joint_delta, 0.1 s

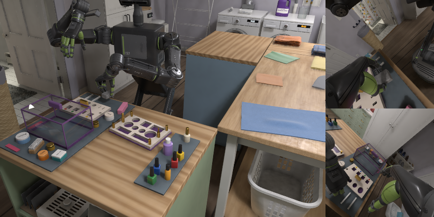R joints 97 31 -52 104 68 -115 60, 474 -133 287, 0 0 -100, 100 0 0, 96, tips 15 -12 123, 21 106 124, 4 106 125, -13 107 122, -28 104 102. L joints 71 20 -58 88 97 -88 -46, 445 -3 73, 0 0 -100, 33 94 0, 33, tips 15 -23 124, 24 -71 125, 6 -71 125, -10 -42 57, -22 -42 51. Torso joints 355. Base. Camera 1535 667 698, -82 -27 -50, -32 95 1

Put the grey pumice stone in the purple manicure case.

L523521521509509489544485t501481496i499510498m500510497r499499499l500500499
